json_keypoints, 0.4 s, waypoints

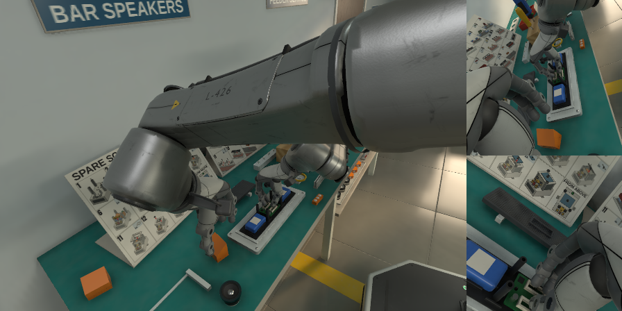R 592 196 54, 2 0 -100, 99 -17 2, 9, tips 16 38 134, 26 63 135, 7 63 135, -11 43 71. L 566 486 218, 0 0 -100, -21 98 0, 66, tips 12 -10 134, 26 -92 135, 7 -92 135, -11 -44 71. Base. Camera 347 744 565, 48 -73 -49, -86 -49 -11
{"right": {"points": [589.2, 196.6, 174.1, 577.8, 198.6, 53.8, 606.1, 193.8, 54.5], "thumb": [16.5, 37.9, 134.3], "index": [25.8, 62.8, 135.1], "middle": [6.8, 63.0, 135.3], "ring": [-10.6, 43.3, 71.5]}, "left": {"points": [566.5, 486.4, 337.9, 557.4, 528.1, 217.8, 575.1, 443.8, 218.1], "thumb": [11.9, -9.7, 133.6], "index": [25.7, -92.0, 135.1], "middle": [6.7, -92.3, 135.4], "ring": [-10.6, -43.7, 71.3]}, "base": [0.0, 0.0, 0.000]}

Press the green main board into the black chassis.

{"right": {"points": [588.9, 198.2, 166.7, 577.3, 200.3, 46.4, 606.0, 195.4, 47.1], "thumb": [15.9, 37.8, 134.3], "index": [25.4, 62.8, 135.5], "middle": [6.7, 62.7, 135.6], "ring": [-10.6, 43.8, 71.0]}, "left": {"points": [566.5, 486.5, 337.8, 557.4, 528.3, 217.7, 575.1, 443.8, 217.9], "thumb": [12.2, -9.8, 133.6], "index": [25.7, -91.6, 135.1], "middle": [6.6, -92.5, 135.4], "ring": [-10.5, -43.7, 71.4]}, "base": [0.0, -0.1, 0.000]}
